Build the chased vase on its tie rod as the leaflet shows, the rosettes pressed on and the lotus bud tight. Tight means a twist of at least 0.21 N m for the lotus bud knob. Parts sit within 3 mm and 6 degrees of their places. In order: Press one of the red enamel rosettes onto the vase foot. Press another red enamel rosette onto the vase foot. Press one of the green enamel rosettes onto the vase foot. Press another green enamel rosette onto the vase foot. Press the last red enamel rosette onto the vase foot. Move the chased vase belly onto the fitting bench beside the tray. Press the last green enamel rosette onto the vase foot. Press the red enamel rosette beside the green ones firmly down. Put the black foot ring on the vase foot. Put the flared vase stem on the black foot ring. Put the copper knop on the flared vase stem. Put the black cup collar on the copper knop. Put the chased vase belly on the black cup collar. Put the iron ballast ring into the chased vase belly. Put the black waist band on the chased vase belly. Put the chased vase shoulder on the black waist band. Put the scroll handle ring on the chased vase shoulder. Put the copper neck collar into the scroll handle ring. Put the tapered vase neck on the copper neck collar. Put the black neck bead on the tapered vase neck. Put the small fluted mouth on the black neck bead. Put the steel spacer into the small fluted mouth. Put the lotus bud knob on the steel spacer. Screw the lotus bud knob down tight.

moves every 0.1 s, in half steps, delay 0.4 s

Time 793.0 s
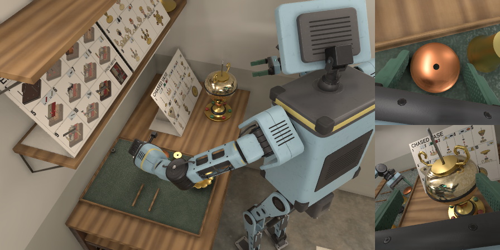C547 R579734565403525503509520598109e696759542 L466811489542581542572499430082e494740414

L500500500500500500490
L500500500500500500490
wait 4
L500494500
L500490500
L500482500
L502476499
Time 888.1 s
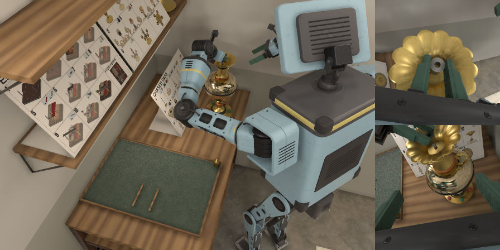C547 R575714562422561512527517595109e672736563 L544721570551565556573500432021e500716470

L500508500
L500508500
L500508500
L500508500
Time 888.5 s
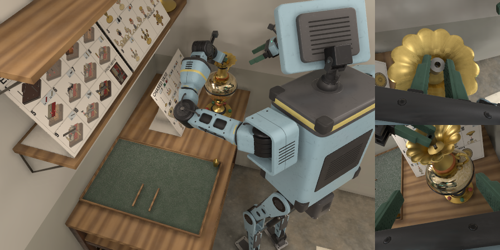C547 R576714562422561512527517595109e672736563 L544723571551565556573500432021e500717470

L500508500
L500508500
hold
L500502500
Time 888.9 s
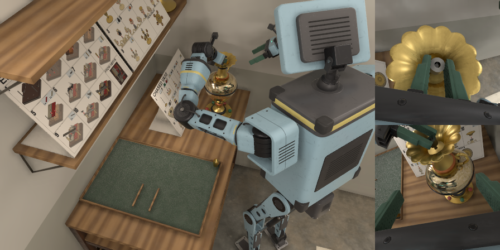C547 R576714562422561512527517595109e672736563 L544724571551565556573500432021e500718470

hold
hold
hold
L500500500499500498514
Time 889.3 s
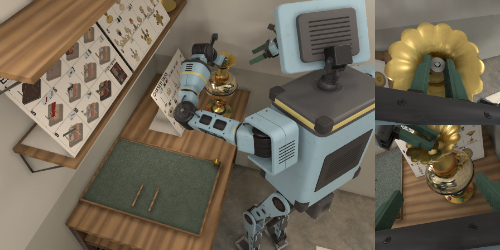C547 R576714562422561512527517595109e672736563 L544726571551565556573500432021e500719470

L500500500499500498507
L500500500500500500500
hold
hold
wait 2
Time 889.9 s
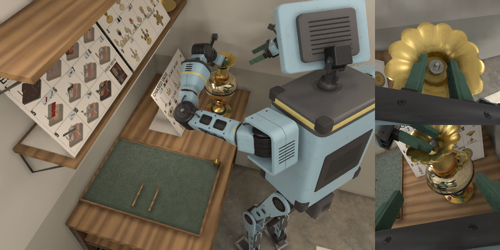C547 R576714562422561512527517595109e672736563 L544726571552565555573500432028e500719470

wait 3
L497494497
L495482494
L488464489
L483448483e488468492
L476448473497498500505
L471462458494494502500
L468484440490490504500
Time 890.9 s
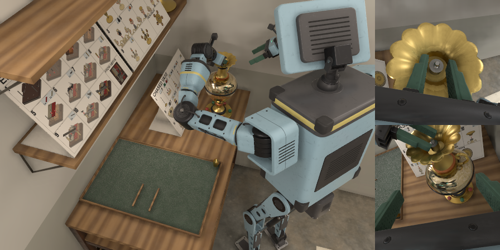C547 R575714562422561512527517595109e672736563 L543723570552565556573500432028e499717469

L467502423487486503500
L473510433489486502500
L485508465
hold
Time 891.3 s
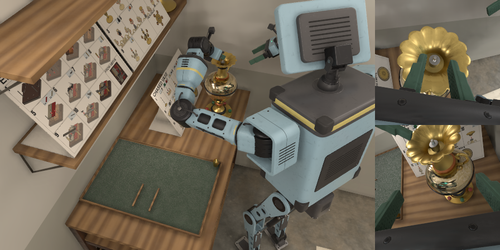C547 R576714562422561512527517595109e672736563 L537713562549567555576499435033e494712463

hold
hold
hold
L491508460493492501505
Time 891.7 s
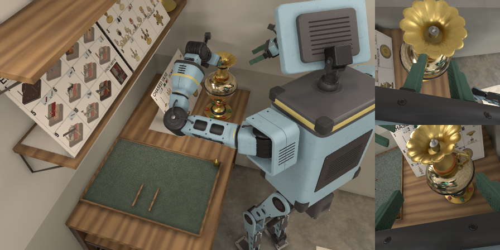C547 R575714562422561512527517595109e672736563 L533715551544571555580496441033e491712455

L484520421484486503507
L481528415481482503500
L485534425480480504500
L488544438478478506500e486492451
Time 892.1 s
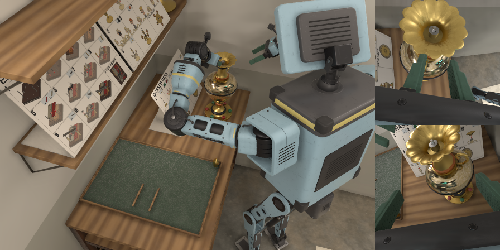C547 R576714562422561512527517595109e672736563 L533715551544572554581495441033e489712453

L491552444478478506504
L491560447480478504500
L491568447479476503500
L490576450477476504500
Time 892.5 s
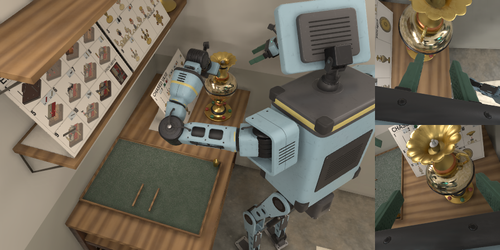C547 R575714562422561512527517595109e672736563 L529722533534580549589491454040e485711440

L492578451478478506504
L493580450478478506500
L492578448478478506500
L492576448480478504500
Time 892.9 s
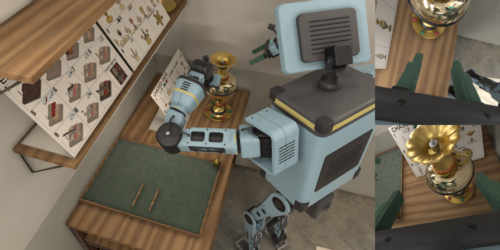C547 R575714562422561512527517595109e672736563 L527735522523588541595488473044e484713432

L494574444479478503500
L498570443480478504500
L501568441480480504505
L508564440481480503500
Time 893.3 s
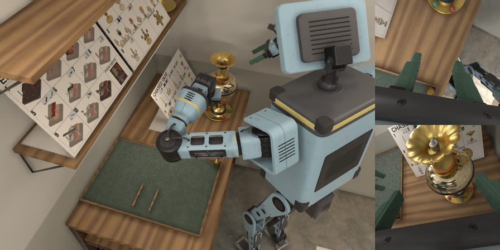C547 R576714562422561512527517595109e672736563 L526753510513595530599489491048e485717425

L512564438483480505500
L518564439483482505500e504512486
L522564440483482505500
L522566440483480505500
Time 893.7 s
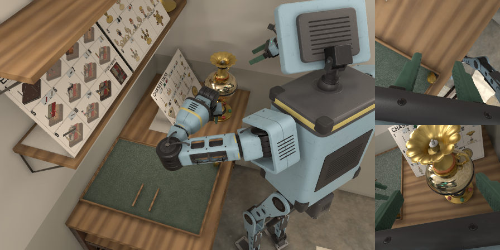C547 R576714562422561512527517595109e672736563 L525768498507598517599492509053e485720420

L521566445484484503500
L517560453490490501503
L514550464
L510536475500500500494
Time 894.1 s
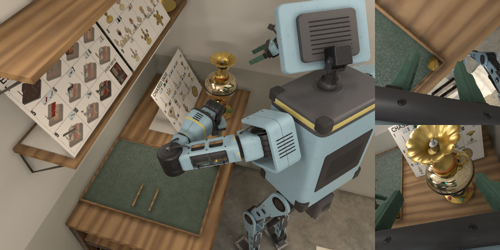C547 R576714562422561512527517595109e672736563 L529782484502600505597497524053e486724417

L508524485
L503512492
L500504497
hold
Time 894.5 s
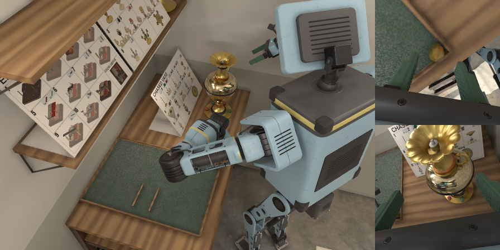C547 R575714562422561512527517595109e672736563 L533794475501600498595500530056e488728414

hold
hold
hold
L500502500
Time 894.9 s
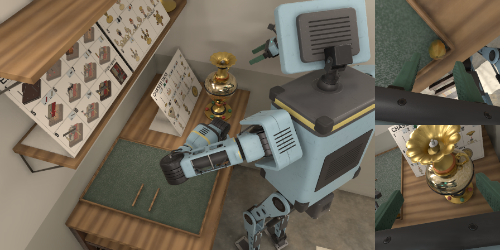C547 R576714562422561512527517595109e672736563 L534797474501600499595500530050e488728413

L498506501
L500508503
L501510502
L500510500
L498510501
L498512501
L498512501
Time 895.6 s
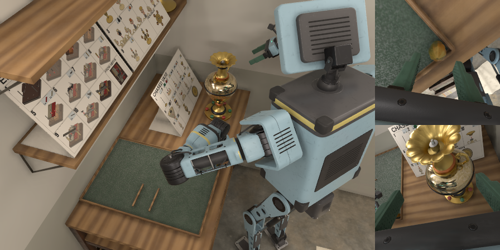C547 R575714562422561512527517595109e672736563 L534798474501600499595500530050e489729413

L498510501
L500510500
L500512500
L500512500
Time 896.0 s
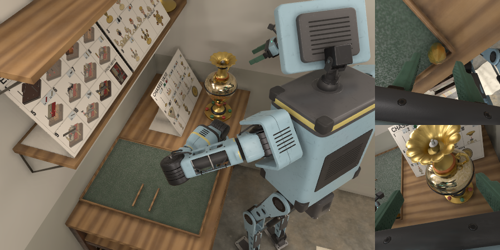C547 R576714562422561512527517595109e672736563 L534800474501600499595500530050e489730413

L500512500
L500512500500500503500
L500510500
L500510500
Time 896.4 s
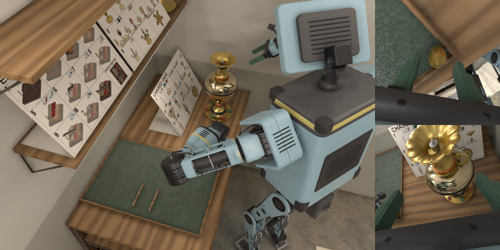C547 R576714562422561512527517595109e672736563 L533803474501600499595500530050e489731413

L500512500
L500512500
L500512500
L500512500
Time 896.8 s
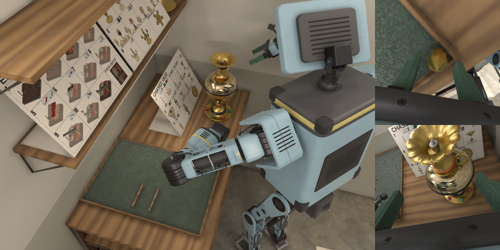C547 R576714562422561512527517595109e672736563 L533805474500600499595501530050e490732414

L500510500
L501506502
L501504502
hold
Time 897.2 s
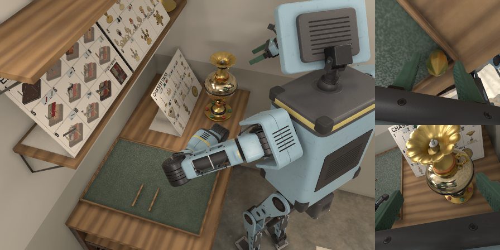C547 R576714562422561512527517595109e672736563 L533808474500600498595501530050e490734414

hold
L500500500502500499486
hold
hold
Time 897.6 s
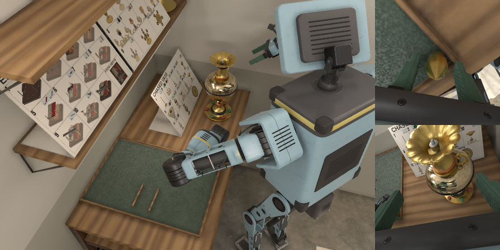C547 R576714562422561512527517595109e672736563 L533809474500600499595501530050e490734414

hold
L500500500498500501492
hold
hold
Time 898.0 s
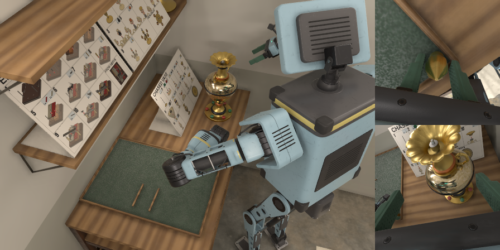C547 R575714562422561512527517595109e672736563 L533809474500600499595500530036e490734414

L500500500502500499490
L500500500502500499490
L500500500500500500490
hold
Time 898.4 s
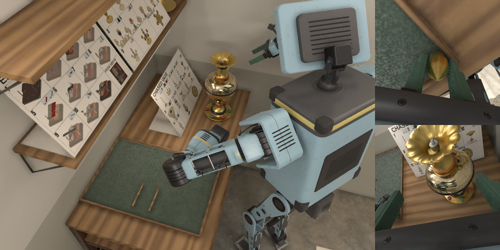C547 R575714562422561512527517595109e672736563 L533809474500600499595501530031e490734414

hold
hold
L500494500
L500488500
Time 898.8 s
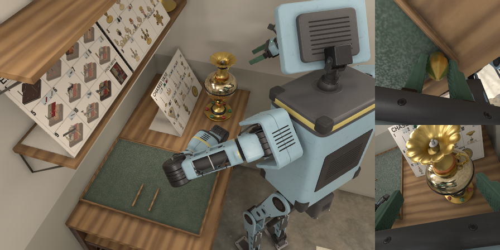C547 R575714562422561512527517595109e672736563 L533809474500600499595500530030e490734414

L500480500
L500476500
L498470501
L498466501
L497466505
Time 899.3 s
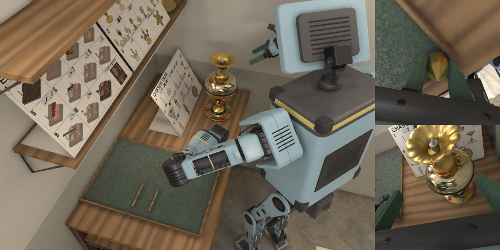C547 R575714562422561512527517595109e672736563 L533808474500600499595500530030e490733414

L496468511e494482508
L496472511
L496476511
L497484508
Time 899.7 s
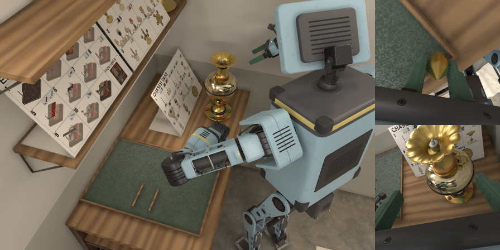C547 R575714562422561512527517595109e672736563 L533801474500600499595500530030e489731414

L497488508
hold
hold
hold
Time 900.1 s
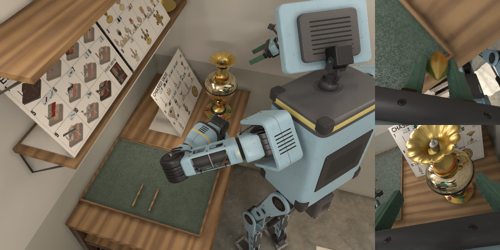C547 R575714562422562512527517595109e672735562 L532795477500600499595500530030e488728415

L498488507
L493476517
L490462528
L486452536499498498500
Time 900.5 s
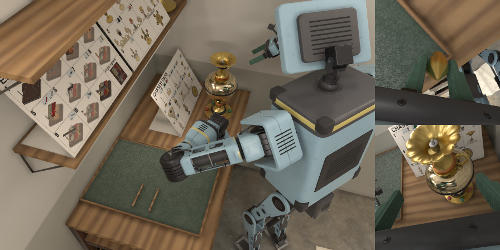C547 R575714562422561512527517595109e672735562 L532794478500600499595500530030e488728416

L484442543
L484434549
L487432549
L490430552
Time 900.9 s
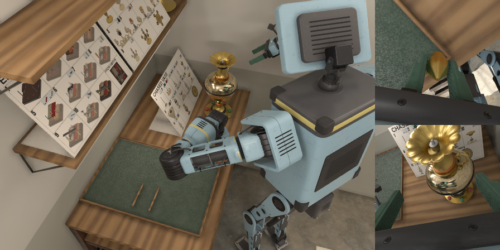C547 R575714562422561512527517595109e672735562 L530788482500600499595500530030e487726419

L494430551
L498428549
L501428550
L504428550e502466557
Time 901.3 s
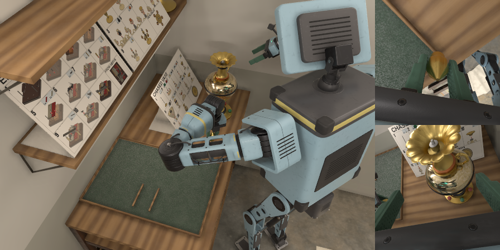C547 R575714562422561512527517595109e672735562 L527774492501600498595500531030e486723429

L504426550e501446555
L504424550e501434550
L504422550e506430546
L504424547e510428542
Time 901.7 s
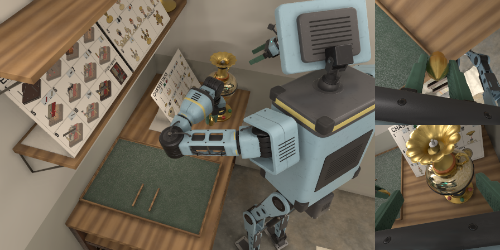C547 R575714562422561512528517595109e672735562 L527758503501600498595500531030e487717441

L505426549e514426541
L505430551503500500500e520432541
L505434554e524442543
L506440556e528444544
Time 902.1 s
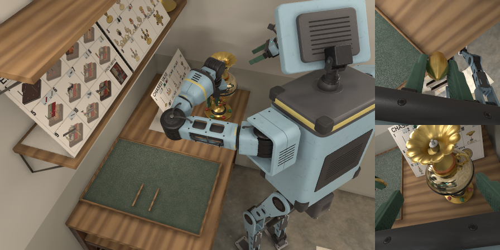C547 R575714562422561512527517595109e672735563 L528742514501600498595500531030e488702452

L507446560
L511450565500500500500e541450549
L517454568e548446551
L524454572
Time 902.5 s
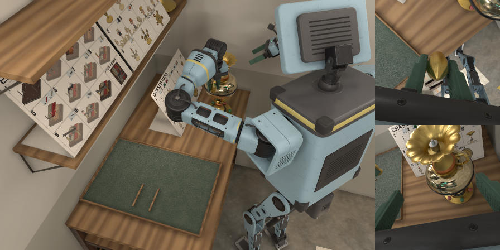C547 R575714562422561512527517595109e672735563 L529728524501600499595499531030e492692459

L526464575
L529472578
L529484581
L529496581
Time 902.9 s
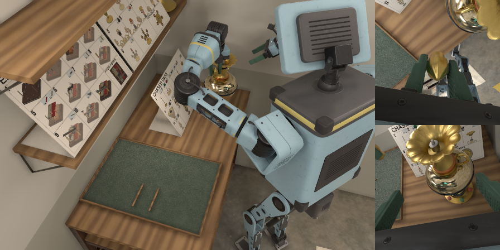C547 R575714562422561512527517595109e672736563 L532716540501600499595499531030e504679473

L525502571
L520506559
L512510540
L507514526
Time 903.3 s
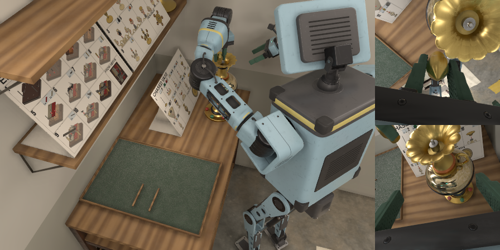C547 R575714562422561512528517595109e672735563 L537711555501600498595499531030e516676484

L502510511
hold
hold
L500502500
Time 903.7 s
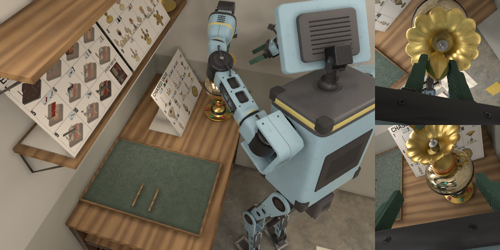C547 R576714562422561512528517595109e672735563 L542712568501600499595499531030e531677494

L503506500
L504508502
L503510500
L502514499500502500500
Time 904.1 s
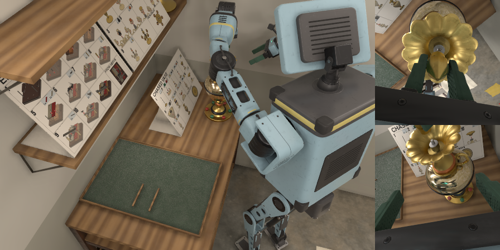C547 R575714562422561512527517595109e672736563 L542713569501600499595500531030e533678495

L502516499
L500514500
L500512500
L500508500
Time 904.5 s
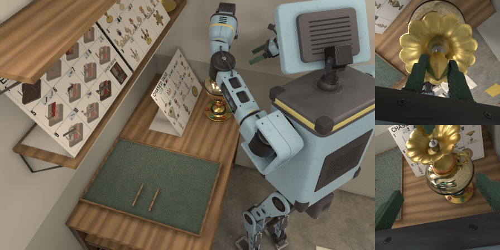C547 R576714562422561512527517595109e672736563 L543715569501600499595500531030e532679495

L500506500
hold
hold
hold
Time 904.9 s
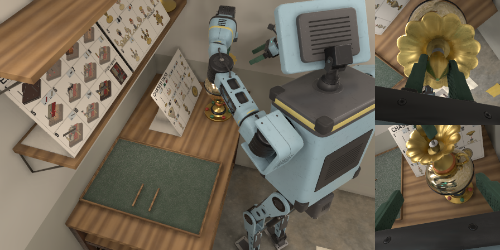C547 R575714562422561512527517595109e672736563 L543718569501600499595499530030e531681495

hold
L503500500
hold
L503502500
hold
L500502500
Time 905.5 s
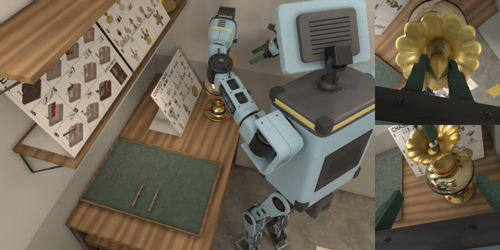C547 R575714562422561512527517595109e672736563 L543719569501600499595499530030e531681495

Le500494497
L500502500
hold
L500502500
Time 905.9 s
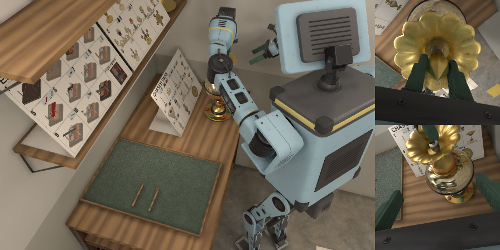C547 R575714562422561512527517595109e672736563 L543720569501600499595499530030e531681495

L500502500
L500502500
L500502500
L500502500
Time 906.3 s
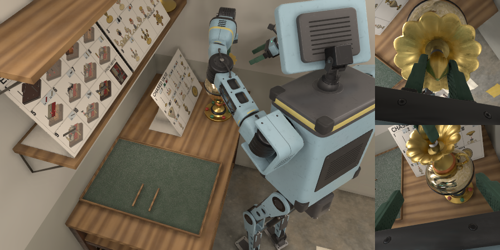C547 R575714562422561512527517595109e672736563 L543720569501600499595500530030e531680495

hold
L500504500
hold
hold
L502500499
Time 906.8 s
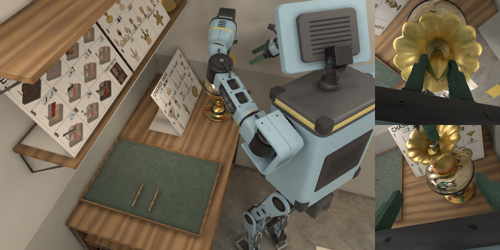C547 R575714562422561512527517595109e672736563 L543721569501600499595500530030e530681495

L502502499
hold
L500502500
L502498499
hold
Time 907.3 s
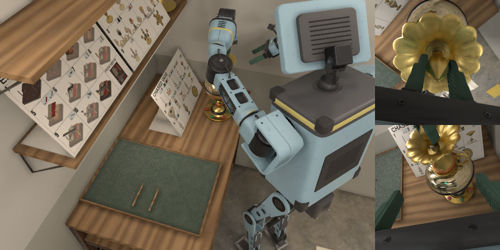C547 R575714562422561512527517595109e672735563 L543721569501600499595500530030e530681495

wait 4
L502500499500506500500
L502502499500518500500
L502504499500534500500
L502504499500552500500
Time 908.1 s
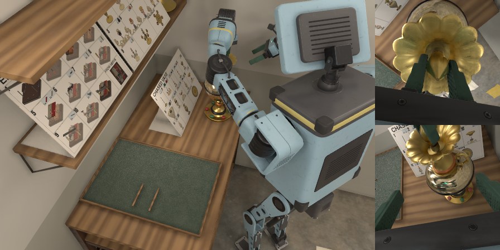C547 R575714562422561512527517595109e672735563 L543721569501600499595500530030e530681495

L502504499500566500500
L502504499498574501500
L502502499498580501500
L502502499500582500500
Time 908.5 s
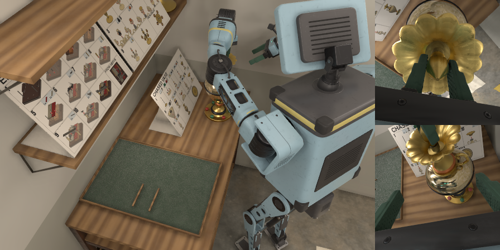C547 R575714562422561512527517595109e672735563 L543721569500600500599500512030e530682495

L502502499500580500500
L502502499500580500500
L502500499500580500500
L502502499500580500500
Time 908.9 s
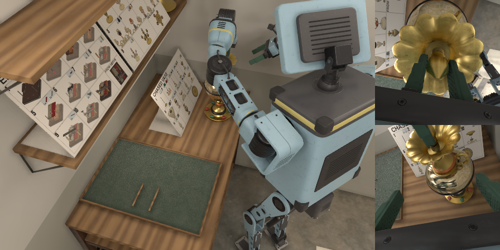C547 R575714562422562512527517595109e672736563 L542721569500600499591500458030e530683495

L502502499500582500500
L502502499500582500500
L502502499500582500500
L502502499500580500500
